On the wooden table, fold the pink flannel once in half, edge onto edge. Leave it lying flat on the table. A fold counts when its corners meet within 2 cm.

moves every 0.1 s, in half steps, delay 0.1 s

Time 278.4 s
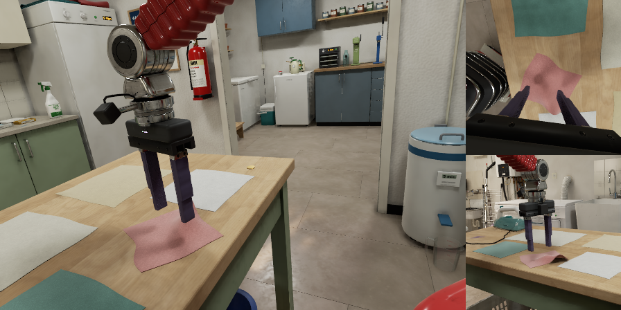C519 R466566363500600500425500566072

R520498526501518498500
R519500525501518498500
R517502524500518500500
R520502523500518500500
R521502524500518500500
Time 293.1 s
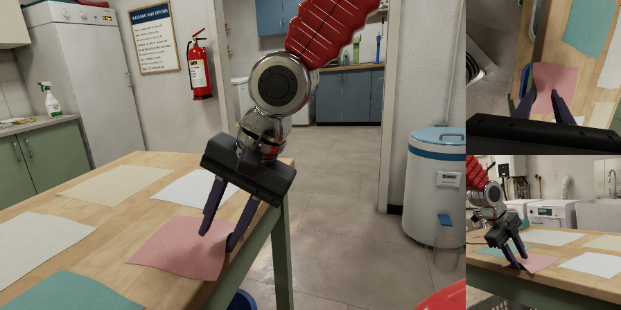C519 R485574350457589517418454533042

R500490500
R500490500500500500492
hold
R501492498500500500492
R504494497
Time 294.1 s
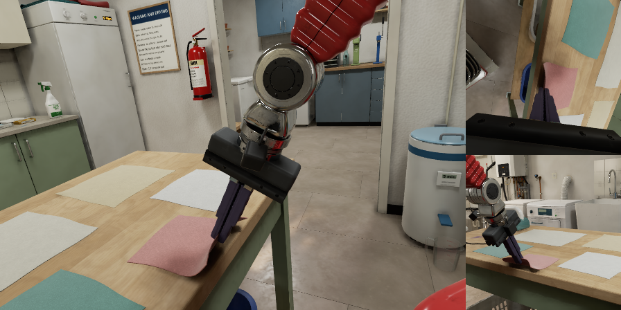C519 R487572349457589517418454533002

hold
R503500499
hold
hold
hold
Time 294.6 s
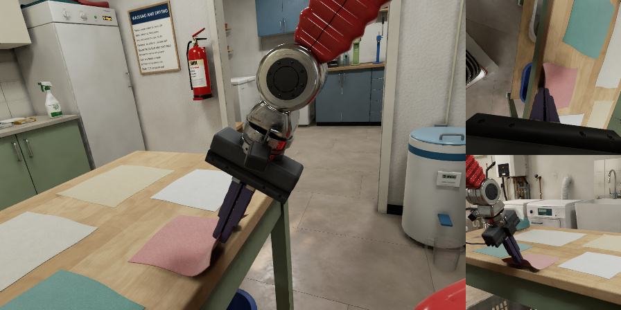C519 R488572349457588517418453533002

hold
hold
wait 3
R499496497
R499492497
R499488497
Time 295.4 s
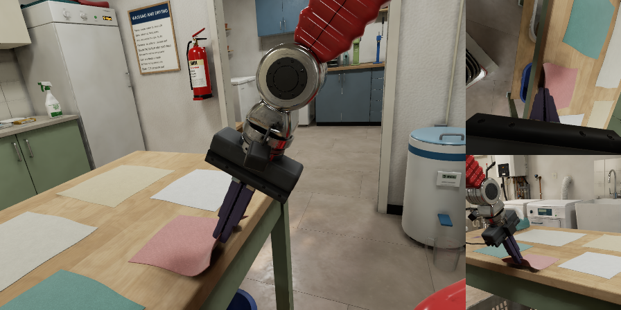C519 R488572349457589517418454533002

R498484499
R495482502
R494480504
R493478505
R493478505
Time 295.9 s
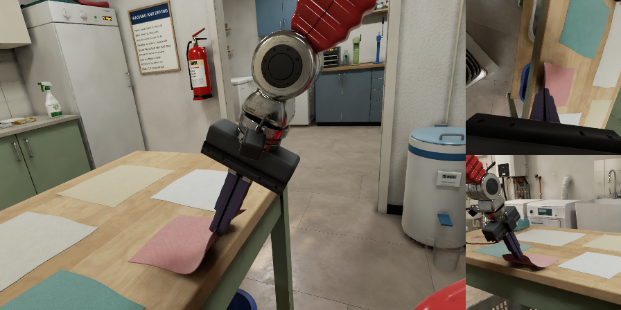C519 R487569349457589517418454533002

R491480504499500497500
R489480504498500495500
R487482504496500489500
R484482505494500486500
R483484507493500483500
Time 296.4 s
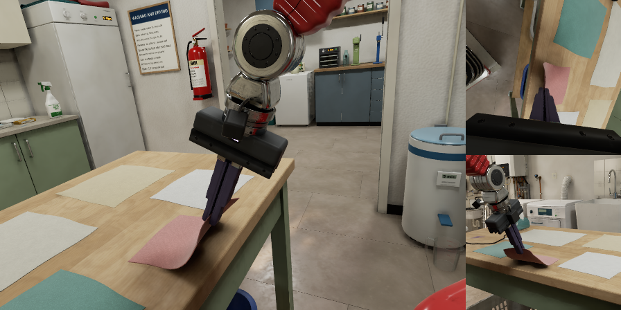C519 R484564350461591516416458534002

R483484507492500480500
R481484506493500478500
R481486506491500478500
R478488507490500475500
R478490509488500471500
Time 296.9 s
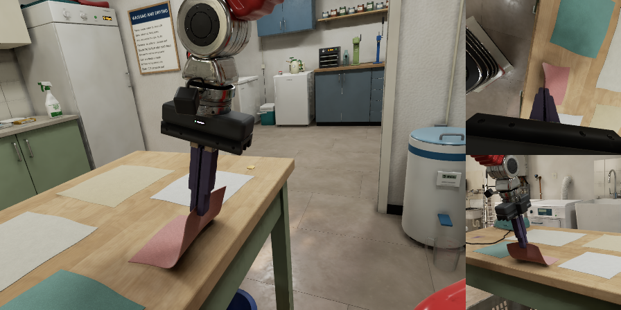C519 R479560352479597508410477536002

R477494511489500470500
R477496511489500470500
R477498511489500470500
R478500509489500470500
R480504508489500474500
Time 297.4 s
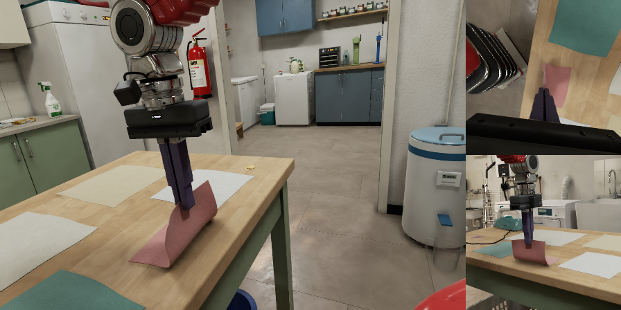C519 R474560355503600499407503537002

R483506507491500478500
R488504505495500484500
R492502503496500489500
R497498501496500494500
hold
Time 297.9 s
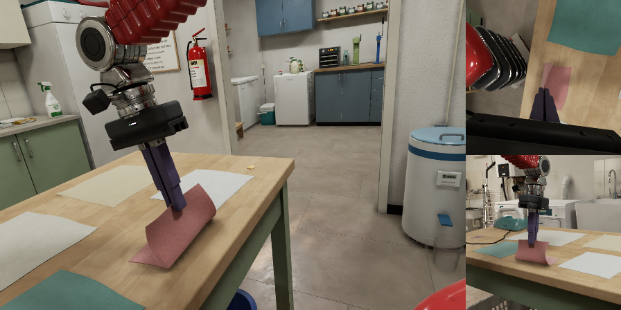C519 R470561356521597492409523536002

hold
hold
hold
R498498499499500497500
R496498500499500493500
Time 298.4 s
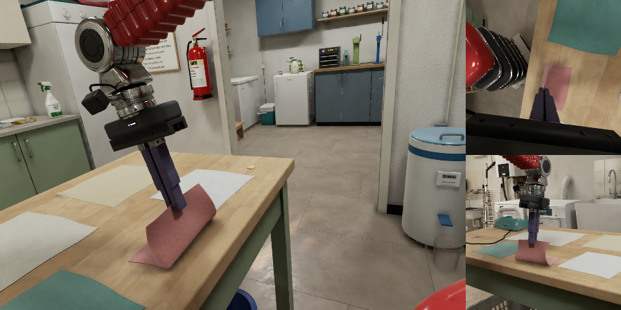C519 R470561357522597491410523536002

R492500503496500489500
R488502505494500486500
R486504506493500483500
R484506505492500480500
R484506505492500480500
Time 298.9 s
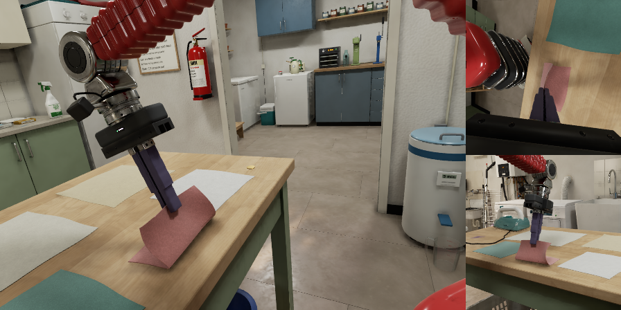C519 R467562358533594487413535535002

R487508504493500483500
R487508504494500486500
R487510503496500487500
R489512504497500487500
R489512504496500489500
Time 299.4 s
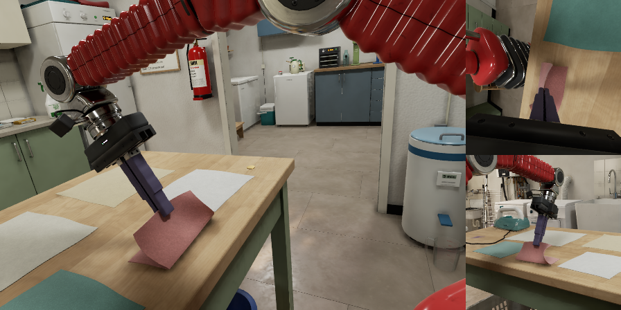C519 R463565359545587482419549532002

R491512504496500494500
R494514504498500495500
R496510503497500496500
R495510502499500497500
R497506501
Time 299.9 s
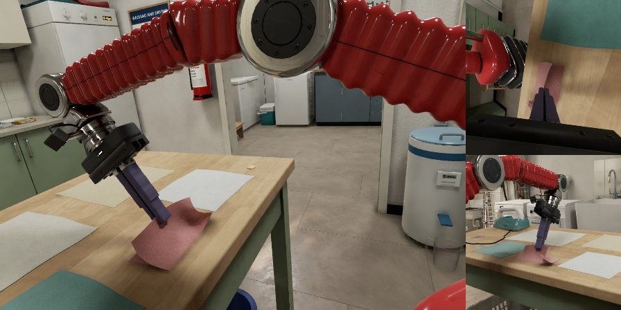C519 R461569360550584480422554531002

R498502499
hold
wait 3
R501496498498500499514
R501498498498500499508
hold
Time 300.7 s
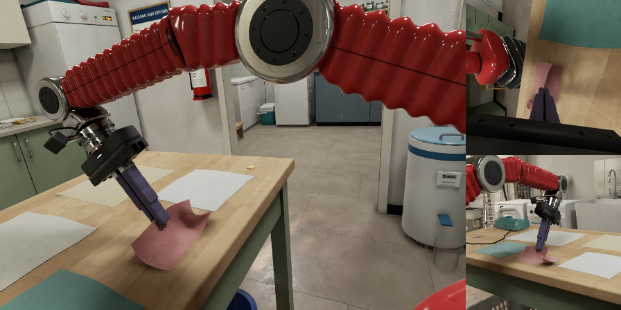C519 R461570360550584480422554531002

hold
hold
R500496500
R500496500502500501504
R497496501503500504500
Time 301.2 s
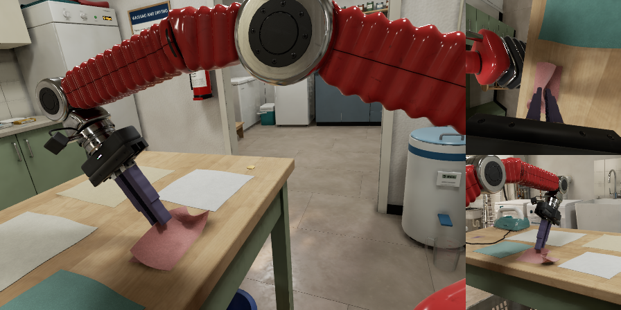C519 R461570360550584480422554531010

R493498501504500509512
R490500502506500514500
R487500503507500517510
R487500504507500517500
R487502504505500516508
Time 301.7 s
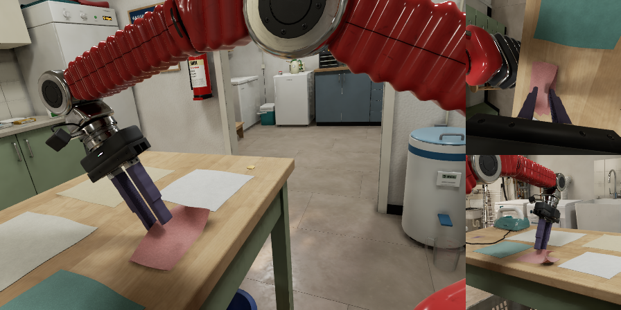C519 R458571361541590484417545533030

R488500505507500517500
R487500507506500519508
R488498505506500519500
R488498505506500514504
R492494503505500512500
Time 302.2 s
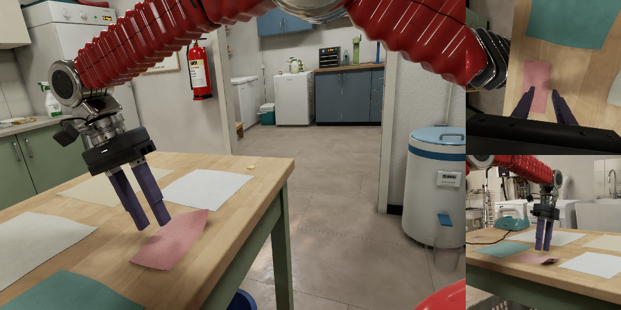C519 R455572362528595489411530535050

R495496502503500508500
R497496501
hold
hold
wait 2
R505490503503500504496
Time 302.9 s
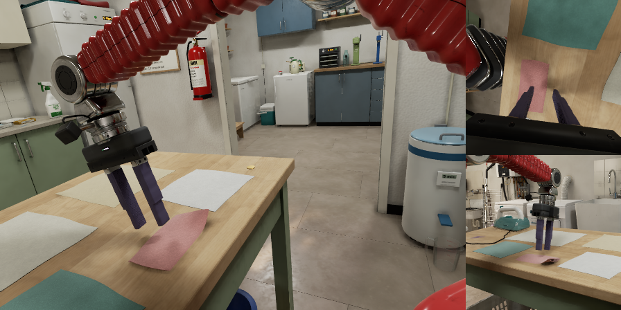C519 R454571363523597490410525536050

R513484505504500509492
R521480508504500511500
R523484512504500511489
R529486515505500512500
R537488516505500512494
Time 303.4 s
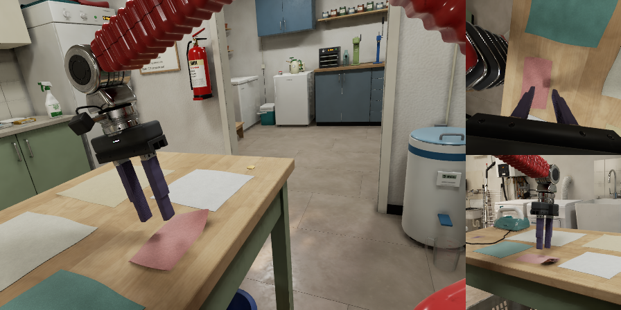C519 R458569364517598493409518536041

R543488517504500513500
R545490521504500513500
R544490520505500512500
R537496519504500509500
R531498518504500506500
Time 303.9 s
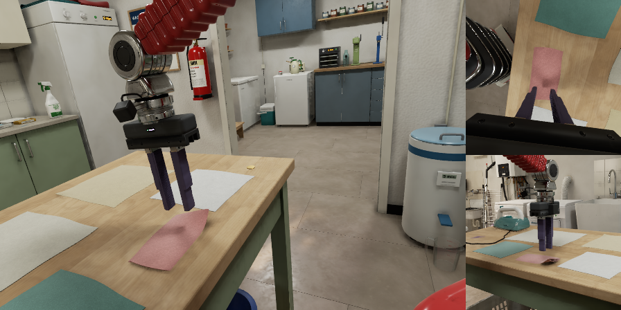C519 R467567369506600497407507537035

R523500516504500506500
R519504512
R513506509501500503500
R509512505
R504514502
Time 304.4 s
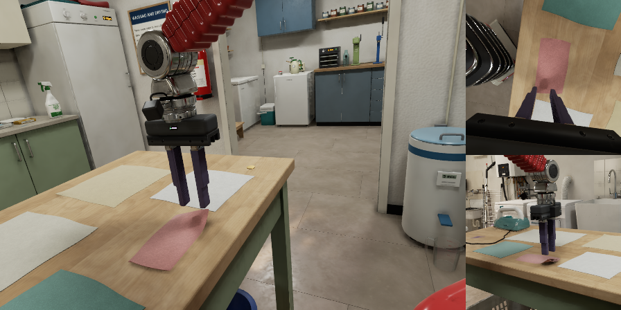C519 R474568373501600500407501537035

R502516501
R504516502
R505514503
R505510503
R505508503
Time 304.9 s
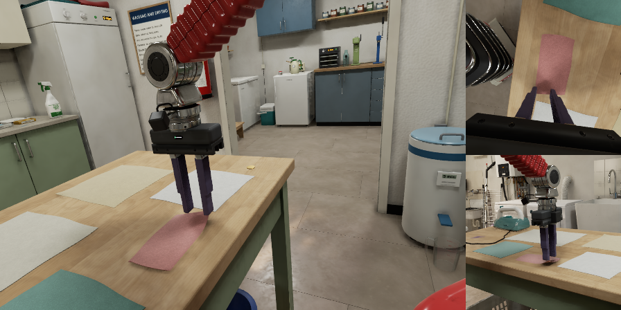C519 R475573374500600499407501537035

R506508501
hold
hold
hold
hold
R500498500
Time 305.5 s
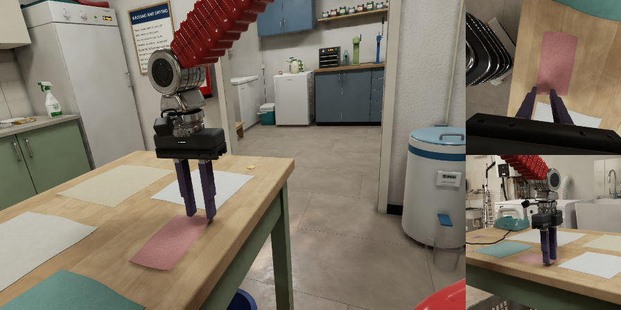C519 R476575374500600500407501537035

R500502500
R501504498
R501506498
R501504498
R501504498
